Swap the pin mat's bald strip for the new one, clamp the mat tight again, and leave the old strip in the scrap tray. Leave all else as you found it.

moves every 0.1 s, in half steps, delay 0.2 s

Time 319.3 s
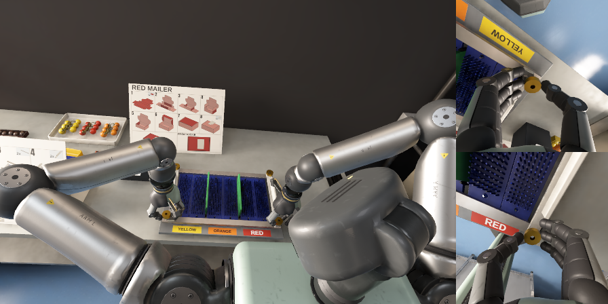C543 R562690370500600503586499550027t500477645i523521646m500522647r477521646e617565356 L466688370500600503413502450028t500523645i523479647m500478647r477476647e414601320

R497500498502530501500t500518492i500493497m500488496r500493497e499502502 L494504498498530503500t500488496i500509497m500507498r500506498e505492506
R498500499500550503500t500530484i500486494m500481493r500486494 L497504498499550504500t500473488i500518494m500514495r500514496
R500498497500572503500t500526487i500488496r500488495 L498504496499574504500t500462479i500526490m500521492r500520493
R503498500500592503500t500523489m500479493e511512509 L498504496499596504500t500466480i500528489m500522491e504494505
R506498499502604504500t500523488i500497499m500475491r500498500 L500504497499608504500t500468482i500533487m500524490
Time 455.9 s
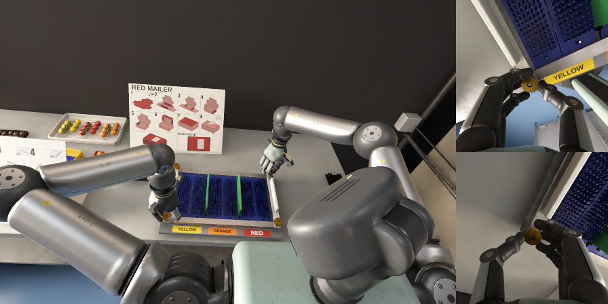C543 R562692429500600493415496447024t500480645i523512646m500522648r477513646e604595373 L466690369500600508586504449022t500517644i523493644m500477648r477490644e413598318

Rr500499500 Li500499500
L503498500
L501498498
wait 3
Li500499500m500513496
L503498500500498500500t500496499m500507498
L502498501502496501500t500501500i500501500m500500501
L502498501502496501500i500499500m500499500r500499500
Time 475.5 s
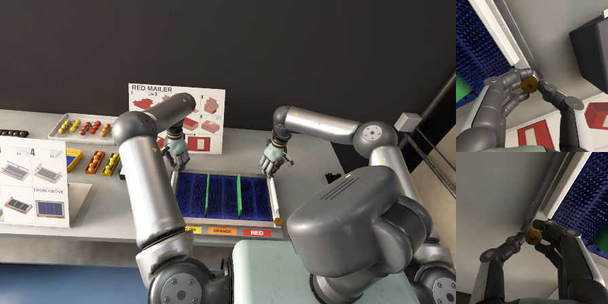C543 R562692429500600493415496447023t500481645i523510645m500522648r477511645e604594373 L464690430500600493415503553023t500517644i523493644m500476648r477490644e455595362

L508492496500484500500i500499500r500499500
L508490496500464503500i500498500m500498500r500498500
L506490495502440504500t500499499i500498500r500498500
L504494495501418506500t500500499i500496500m500496500r500496500
L504496495500400507500t500503499i500491501m500496499r500491501
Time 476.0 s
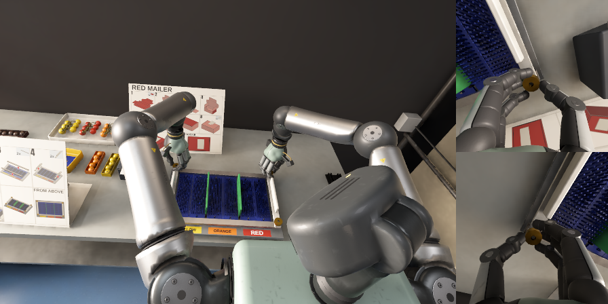C543 R562692429500600493415496447023t500481645i523510645m500522648r477511645e604594373 L465689430500600493408503540028t500521645i523492644m500475648r477489644e454596362

L504498495500392507500t500504499i500488502m500499499r500490501e506516509
L502498497500390507500t500504500i500489502m500501499r500491502e508506506
L502498497501392508500i500492502m500503500e510504507
L501498496500394510500t500501501m500503500r500497501e511506508
L500498497500392507500t500500501e508506506
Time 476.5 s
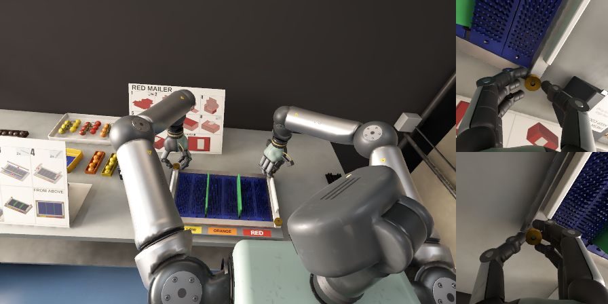C543 R562692429500600493415496447023t500481645i523510645m500522648r477511645e604594373 L465688429500600493413497451036t500526644i523481645m500472647r477479645e452599362

L501498498501392508500e509500504
L501498496501392508500t500499500i500499500
L502496497501392508500e506506505
L500500497500394507500
L502500497501398508500
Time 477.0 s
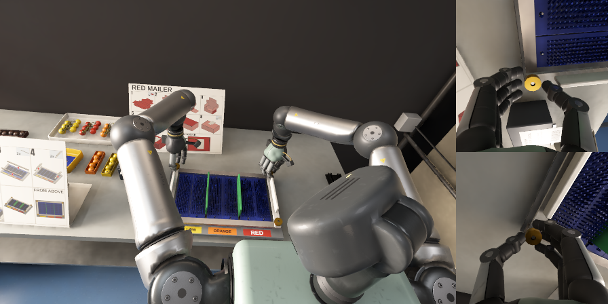C543 R562692429500600493415496447023t500481645i523510645m500522648r477511645e604594373 L465688429500600494496494400034t500526645i523476646m500475647r477477646e452599362

L501506496501422506500
L501506496500452503500e505510506
L502502497500476503500
hold
L502498497
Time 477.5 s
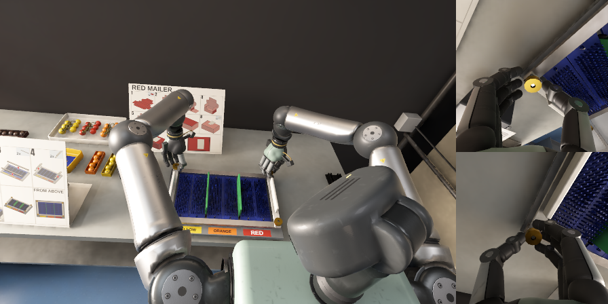C543 R562692429500600493415496447023t500481645i523510645m500522648r477511645e604594373 L465689429501600493569495428033t500526645i523476646m500475647r477476646e451602363

hold
hold
hold
L504498495500504500500t500497500i500503500m500504499r500503500
L504498495500508500500t500495500i500505500m500506499r500504500
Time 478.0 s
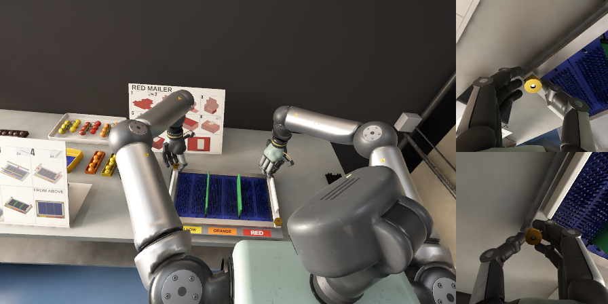C543 R562692429500600493415496447023t500481645i523510645m500522648r477511645e604594373 L465690429500600494571495430033t500526645i523476646m500475647r477476646e451602363

L504498495500510500500m500506500r500504500
L504498495500510500500t500495500i500505500m500505500r500504500
L504498495500516497500t500501500i500505500m500499500r500504500
L504498495500524497500t500493498i500503499m500505498r500502499
L504498495500544497500t500479491i500509497m500513496r500509497
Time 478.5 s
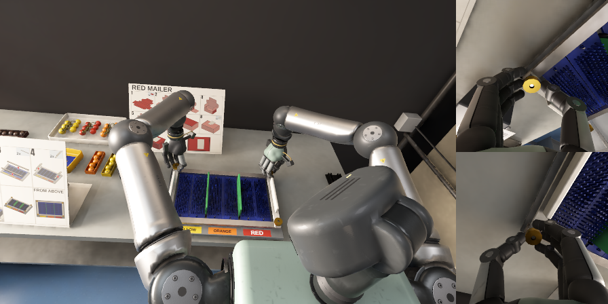C543 R562692429500600493415496447023t500481645i523510645m500522648r477511645e604594373 L465690429500600493565495424026t500522645i523481646m500478647r477481646e451602363

L502498497501566496500t500467482i500515493m500521492r500515493
L501496498500584493500t500465480i500516493m500524491r500516493e515486504
Rm500489496 L500496500499600492500t500467481m500527490r500512495
L500496503500608493500t500471484i500505499r500505499
L499496504500608493500t500474486i500500501m500528490r500500501
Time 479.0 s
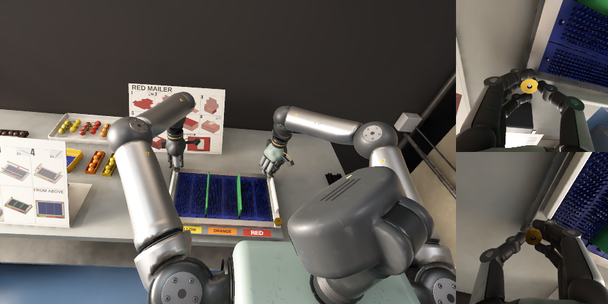C543 R562692429500600493415496447023t500481645i523510645m500522648r477511645e604595373 L465690428500600493512493401023t500516643i523497640m500476647r477497640e451600362

Rt500507498m500489497 L501496506499610492500t500477489i500497503m500524493r500497503
Rt500508498 L502496504499610492500t500481491i500495502m500521494r500495503
L504496505499608492500t500483492i500495502m500520494r500495502e515500507
L505496504499608492500t500486494i500495502m500518495r500495502e514508511
Rt500507498 L505496504499608492500t500487495m500521493r500496501
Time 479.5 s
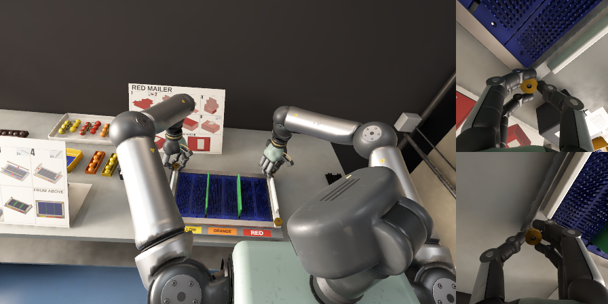C543 R562692429500600493415496447023t500481645i523510645m500522648r477511645e604595373 L464690428500600493421496439023t500516643i523497642m500476647r477496642e453595361

Rt500506498m500490497 L508498503499610492500i500497501m500521494r500497501e516506509
Rt500505498i500501500r500501500 L509496502499608492500t500488495e510516510
Rt500504499i500501501 L507498500499602492500t500487495m500519494e512506507
Ri500502501m500491498 L506498499499564494500
Ri500501500m500490497
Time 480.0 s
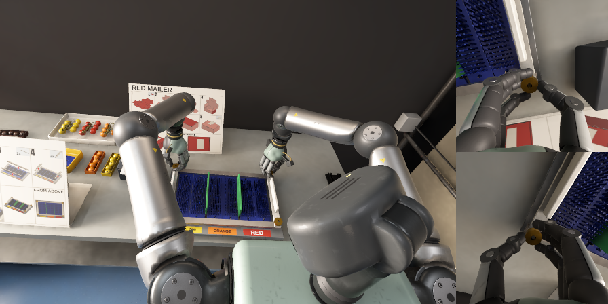C543 R562692429500600493415496447023t500481645i523510645m500522648r477511645e604594373 L464690429500600492404502526023t500517644i523492643m500477648r477492643e455596363

Rt500505498
Rm500491497
Rm500490497 Lt500491496m500515495
Rt500507498i500499500m500489497r500499500 L505496496t500497499m500505499
Rt500509497i500498500m500488497r500498500 L508496496500496500500t500501500m500499500
L506494495500490500500i500499500r500499500
Rm500488496 L506494495502484501500i500498500m500498500r500498500
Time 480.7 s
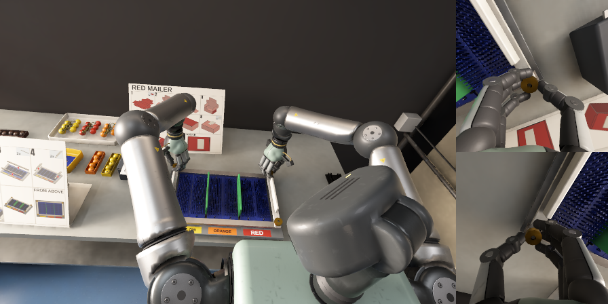C543 R562692429500600493415496447024t500481645i523511645m500522648r477511645e604594373 L464690430500600492415504552024t500518644i523492643m500476648r477492643e456595363

Rt500507498m500489497 L506492495500464503500t500499499m500498500r500498500
Rt500505498i500501500m500490497r500501500 L506490495499442504500t500501499i500496500m500496500r500496500
Rt500504499i500502501m500491497r500502501 L505494496500418507500t500504499i500491501r500491501
Rt500503499r500503501 L502496497501400508500t500504499i500489502m500499499r500489502
Ri500502501m500492498 L501498496501392508500t500504500i500490503m500502499r500490503e500520507
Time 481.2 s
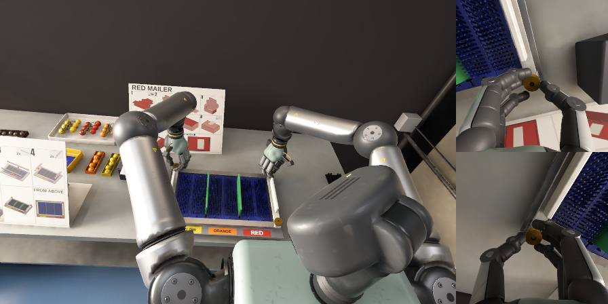C543 R562692429500600493415496447023t500481645i523510645m500522648r477510645e604594373 L465688429500600492404502528031t500522645i523490643m500474648r477489643e455596362

Rt500503499 L501498496501394508500t500503500i500493502m500503499r500493502e507508508
L502498497500394510500t500501500e512504507
Rt500504499m500491498 L501498498500392510500t500500501i500497501e511504506
L501498498501394508500t500499501e508504506
Rt500505499 L501498496501394508500e505508506
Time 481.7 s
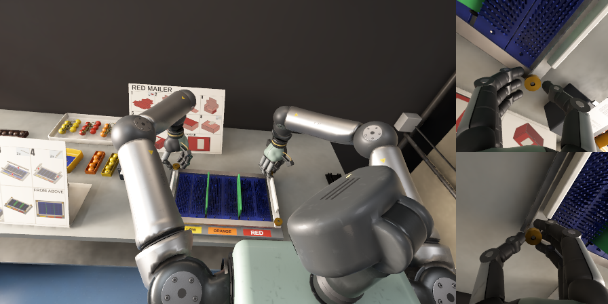C543 R562692429500600493415496447024t500481645i523512646m500522648r477512646e604594373 L465688429500600493418496443035t500527644i523478646m500474647r477478646e453599363

L501498496501392508500e505504504
Rt500504499 L501498496501394508500m500501500e508502506
L502498497501392508500e508508509
Rt500503499m500492498 L502500497501396508500
Rt500502499i500501500m500493498r500501500 L501504496500422507500
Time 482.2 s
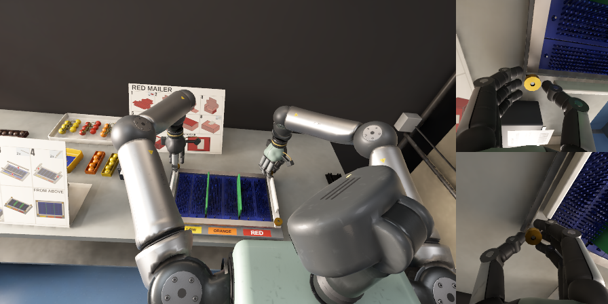C543 R562692429500600493415496447024t500481645i523512646m500522648r477512646e604594373 L465688429500600493506493400034t500526645i523476647m500475647r477477646e453599363

L501506496499454504500
L502504497500478503500
Rt500504499m500492498
Rt500507498i500498499m500491497r500498499
Rt500508497m500490497
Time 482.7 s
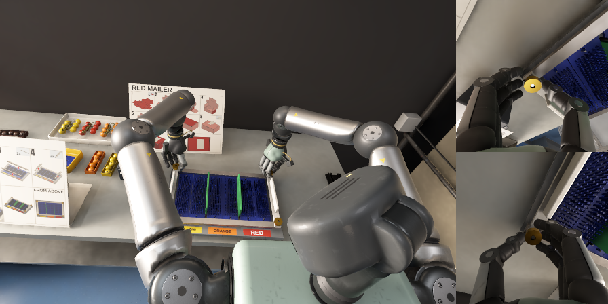C543 R562692429500600493415496447024t500480645i523513646m500522648r477513646e604594373 L465690429500600492571495430033t500526645i523476647m500476647r477477646e452602363

Lt500498500i500502500m500502500r500501501
R502498497500504500500 L502498497501504498500t500495500i500506500m500506500r500504501
R502498497500506500500i500499500m500489497r500499500 L504498495501508498500t500495500
R502498497500506500500t500508498 L504498495500508500500t500498500i500506500m500506500r500506500
R502498497500508500500i500499500r500499500 L504498495500510500500t500493498i500503499m500504499r500504499
R502498497500514500500 L504498495498516499500t500479491i500510496m500513495r500510496
